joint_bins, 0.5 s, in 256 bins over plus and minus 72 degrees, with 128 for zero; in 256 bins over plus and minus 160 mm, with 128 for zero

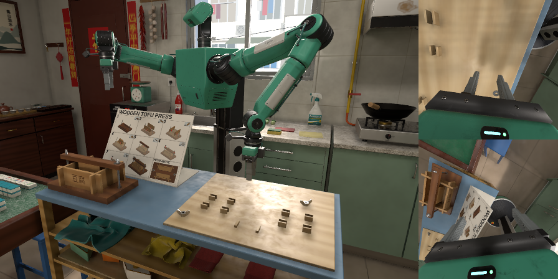R joints 104 27 -88 102 -76 95 -84, 537 -59 371, 0 -1 -100, -34 -94 1, 110. L joints 36 117 -94 131 -112 35 -31, 174 546 66, 0 -1 -100, -83 -56 0, 42. Torso joints 750. Base. Camera 825 1280 476, -51 -82 -27, -85 53 0

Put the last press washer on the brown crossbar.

128 128 128 128 128 128 128 255 125 132 108 117 129 106 113 98 128 128 128 128
